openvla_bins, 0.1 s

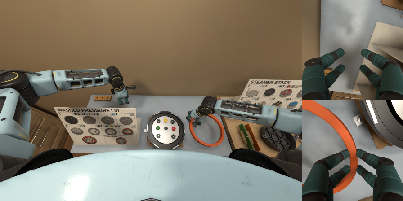R 279 133 679, 0 49 87, -85 -45 26, 8, tips 18 -11 131, 19 13 131, -19 13 131, -19 -11 130. L -173 -6 663, 0 49 87, 20 85 -49, 31, tips 18 24 131, 19 -24 131, -19 -23 131, -19 23 131. Base. Head 0 60. Camera 730, 0 -49 -87

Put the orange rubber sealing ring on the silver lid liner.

118 124 118 128 126 125 0 128 128 128 128 128 128 128 128 128 128 128 128 128 128 128 128 128 128 72 128 128 128 128 128 128 128 128 128 128 128 128 128 128 128 128 128
